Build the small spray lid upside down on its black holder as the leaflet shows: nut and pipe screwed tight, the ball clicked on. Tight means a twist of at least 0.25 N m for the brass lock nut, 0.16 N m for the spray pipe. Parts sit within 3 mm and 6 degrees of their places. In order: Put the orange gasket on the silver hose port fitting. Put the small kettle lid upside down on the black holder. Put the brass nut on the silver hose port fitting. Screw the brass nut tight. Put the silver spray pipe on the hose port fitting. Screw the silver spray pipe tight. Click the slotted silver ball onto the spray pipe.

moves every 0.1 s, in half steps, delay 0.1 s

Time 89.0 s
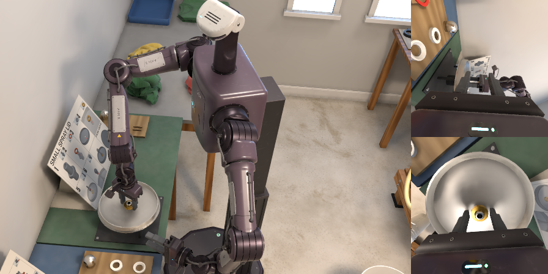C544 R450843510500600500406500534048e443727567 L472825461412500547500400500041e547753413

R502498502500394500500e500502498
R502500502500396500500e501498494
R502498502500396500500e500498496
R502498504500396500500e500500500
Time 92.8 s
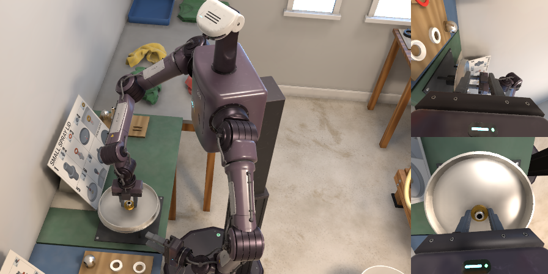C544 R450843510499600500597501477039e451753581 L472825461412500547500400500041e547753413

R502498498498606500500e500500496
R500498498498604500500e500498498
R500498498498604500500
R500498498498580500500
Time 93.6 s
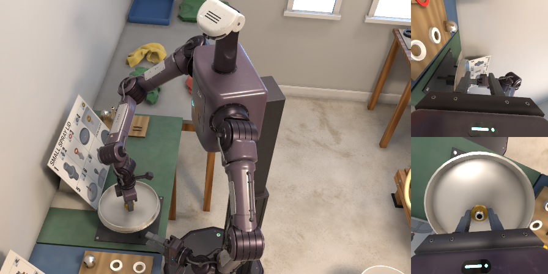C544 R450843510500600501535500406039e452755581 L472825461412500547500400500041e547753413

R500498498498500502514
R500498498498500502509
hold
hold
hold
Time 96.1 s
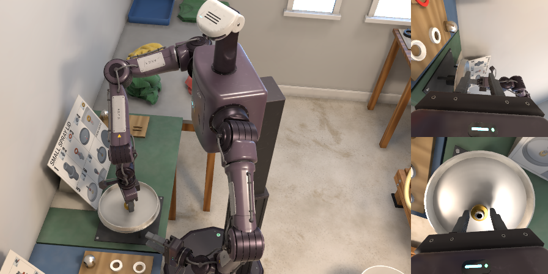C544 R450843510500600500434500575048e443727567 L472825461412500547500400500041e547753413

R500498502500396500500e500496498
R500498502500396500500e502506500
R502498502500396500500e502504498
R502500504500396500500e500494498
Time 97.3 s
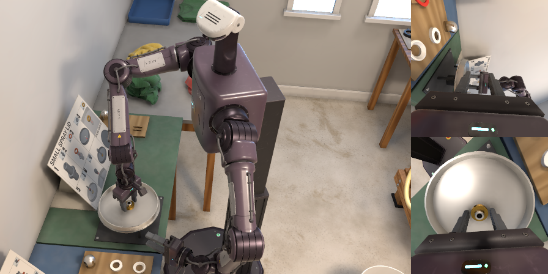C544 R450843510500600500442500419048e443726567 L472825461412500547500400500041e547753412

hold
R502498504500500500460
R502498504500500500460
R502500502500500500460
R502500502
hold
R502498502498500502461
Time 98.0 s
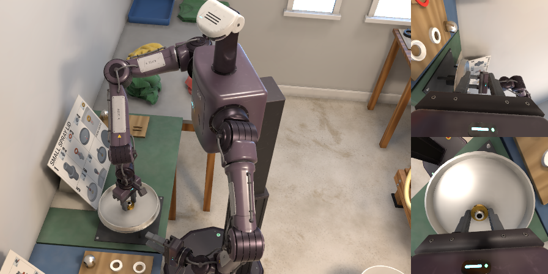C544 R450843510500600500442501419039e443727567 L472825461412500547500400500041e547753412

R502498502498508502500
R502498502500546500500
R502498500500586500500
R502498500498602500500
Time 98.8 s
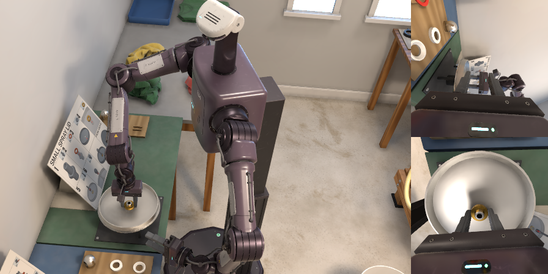C544 R450843510500600501402500521039e444738574 L472825461412500547500400500041e547753412

R502498500498604500500
R502498500500604500500
R502498500500606502500
R502498500500604502500
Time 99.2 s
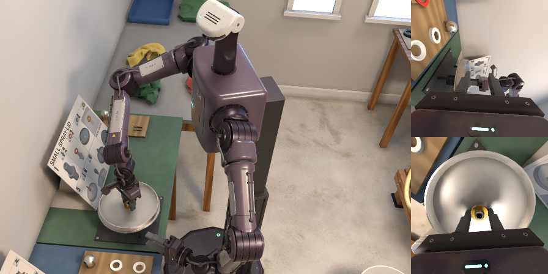C544 R450843510500600500449500586039e447745578 L472825461412500547500400500041e547753412

R502498500500604500500
R502498500498606500500
R502498500498606500500
R502498500500604500500e510512499
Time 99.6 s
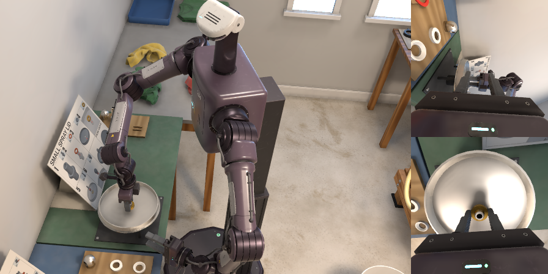C544 R450843510500600500537500593039e450752581 L472825461412500547500400500041e547753412

R502498500500604500500e505504494
R502498500500604500500e502502496
R502498500500606500500e502504496
R502498500500606500500e498498496
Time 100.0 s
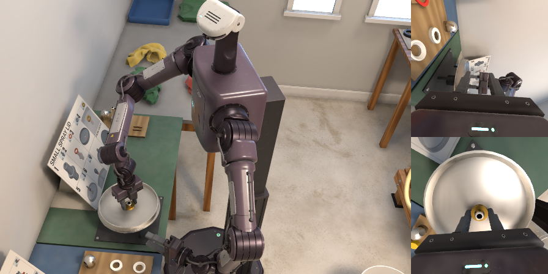C544 R450844510500600500589500546039e451753581 L472825461412500547500400500041e547753413

R502498500498604500500e498498496
R502498500498604500500e500498498
R502498500500606500500e502504498
R502498500500606500500e502504498
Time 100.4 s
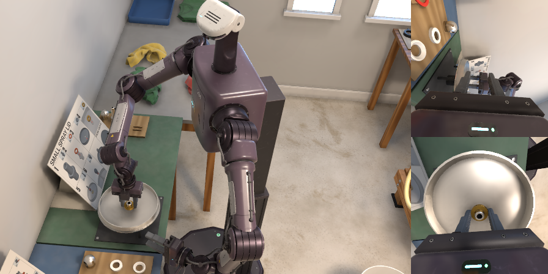C544 R450844510500600500595501467039e451753580 L472825461412500547500400500041e547753413

R502498502498604500500e500498500
R502498502498604500500e500500500
R502498502498598500500
R502498502498560500500
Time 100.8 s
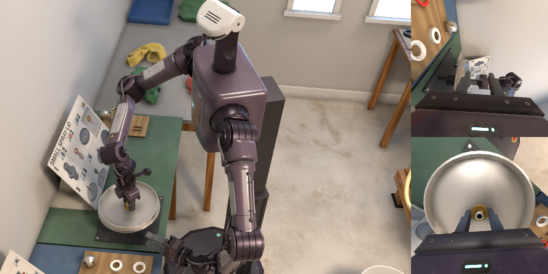C544 R450844510500600500544500410039e452755581 L472825461412500547500400500041e547753413

R502498502500520500500
hold
hold
R502498502498500500514
R502498502498500500509
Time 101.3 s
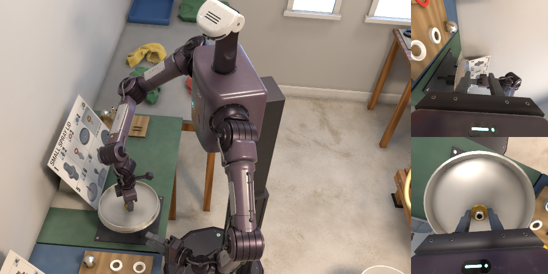C544 R450844510500600500535500406039e452755581 L472825461412500547500400500041e547753413

hold
hold
hold
hold
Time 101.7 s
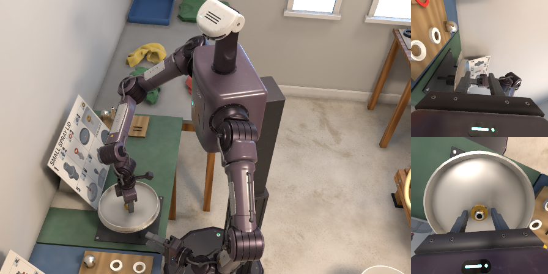C544 R450844510500600500535500406048e452755582 L472825461412500547500400500041e547753413

R502500502500492500500
R502500502500456500500
R500498502500416500500
R500498502500398500500e483468486
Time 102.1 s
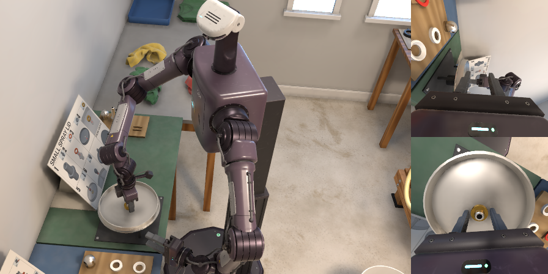C544 R450844510500600500557500418048e451753581 L472825461412500547500400500041e547753413

R502498502500394500500
R502498502500394500500
R502498502500396500500
R502498502500396500500e485468485
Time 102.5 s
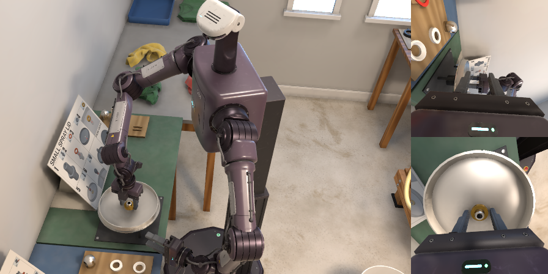C544 R450844510500600500599500485048e448747578 L472825461412500547500400500041e547753413

R502498502500396500500
R502498502500396500500
R502498502500396500500
R502498502498394500500e490464479
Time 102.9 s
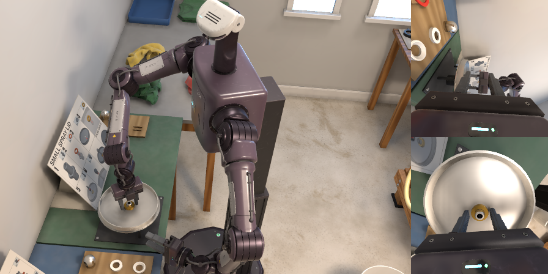C544 R450844510500600500579500561048e445740575 L472825461412500547500400500041e547753413

R502500502498394500500
R500498502500396502500
R502498502500396502500
R502498502500396500500
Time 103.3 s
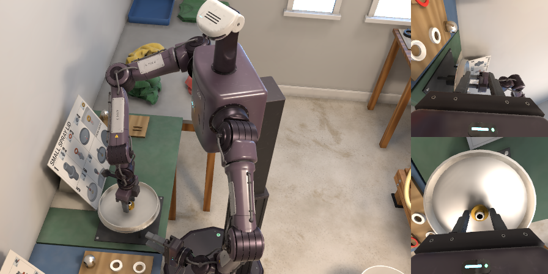C544 R450844510500600500509500600048e443732571 L472825461412500547500400500041e547753413

R502498502500396500500e499462470
R500498502500396500500e500476480
R502498502500394500500e501496494
R502500504500394500500e500498498
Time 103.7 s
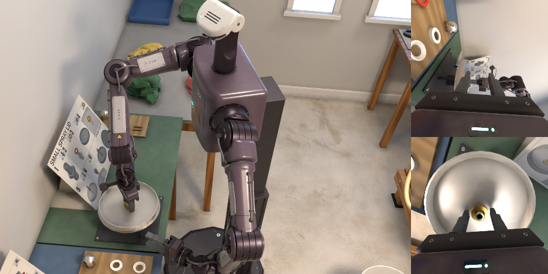C544 R450844510500600500427500568048e443727567 L472825461412500547500400500041e547753413

R502498504500396500500e500500500
R502498502500396500500e502506500
R502500502500396500500e502508500
R502500502500394500500e500500498
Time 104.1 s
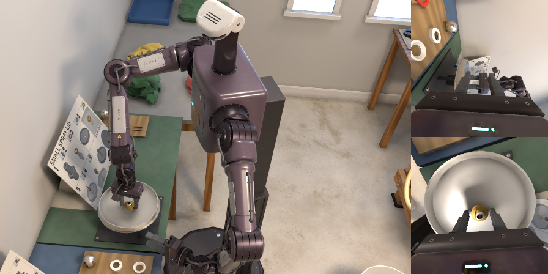C544 R450844510500600500400500504048e443727567 L472825461412500547500400500041e547753413

R502500502500394500500e500498496
R502498500500396500500e500496498
R502498502500404500500
R502498504500440500500
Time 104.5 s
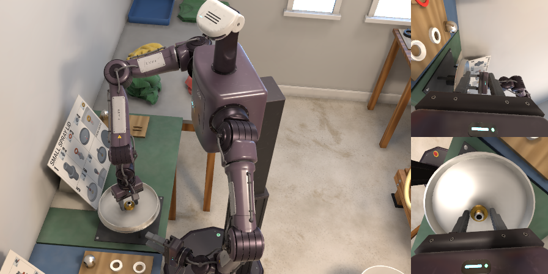C544 R450844510500600500428500431048e443726566 L472825461412500547500400500041e547753413

R502498502500480500500
hold
hold
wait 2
R502498502500500500460
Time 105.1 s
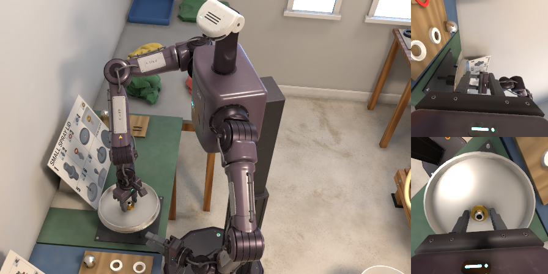C544 R450844510500600500441500419048e443725565 L472825461412500547500400500041e547753413

R502498502500500500460
R500498502500500500460
hold
R500498502498500500490
R500498502498500500490
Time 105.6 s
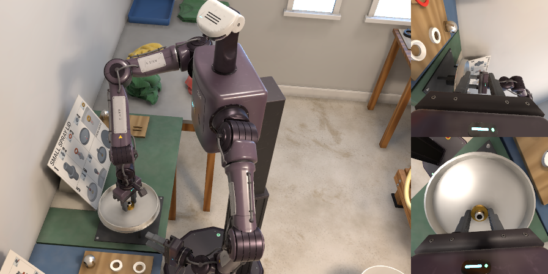C544 R450844510500600500441500419039e443725565 L472825461412500547500400500041e547753413

R500498502500524500490
R500500502500568502500
R500500502500596502500
R500500502500604500500
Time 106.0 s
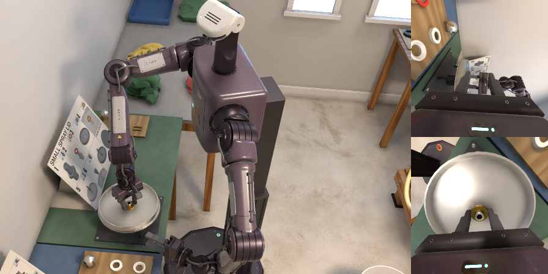C544 R450844510500600500408500461039e443729568 L472825461412500547500400500041e547753413

R500498502498604500500
R500498502498606502500
R500498502500606502500
R498498502500604500500
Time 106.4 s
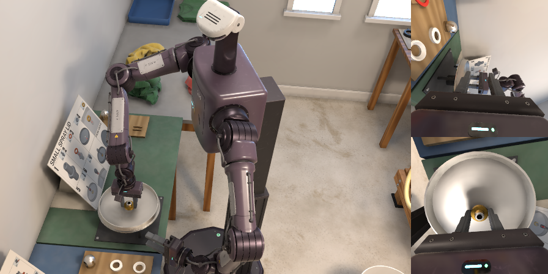C544 R450844510500600500405500531039e444737574 L472825461412500547500400500041e547753413

R500498502500604500500
R500498502500606502500
R500498502500606502500
R500498502500604500500
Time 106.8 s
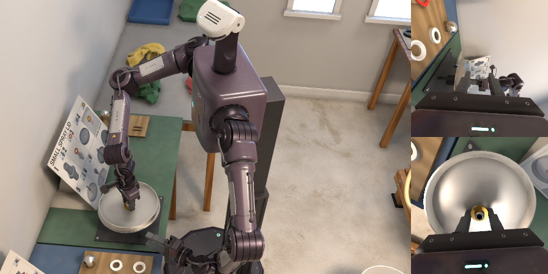C544 R450844510500600500467500594039e447745578 L472825461412500547500400500041e547753413

R500498502500604500500
R500498502500606502500
R500498502500606502500
R500498502500604500500
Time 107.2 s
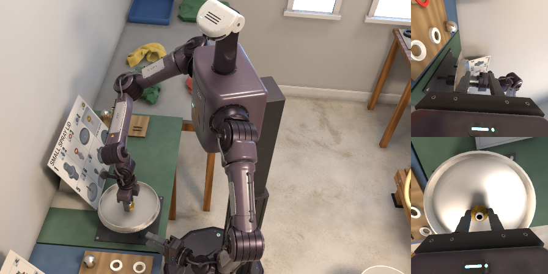C544 R450844510500600500546500589039e450752580 L472825461412500547500400500041e547753413

R500498502500604500500e510514501
R502498500500606500500e504502498
R502498500498604500500e498496496
R502498500498604500500e500500498
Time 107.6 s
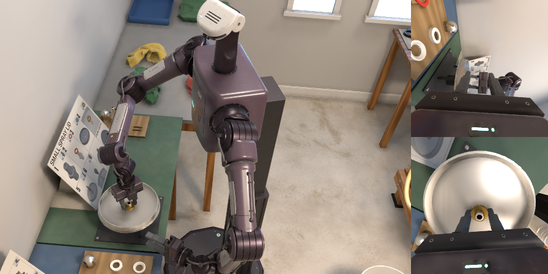C544 R450844510500600500593500537039e451754581 L472825461412500547500400500041e547753413

R502498500500606500500e498498496
R502498500500606500500e498498496
R500498500500604502500e500500498
R500498500500606502500e502502498
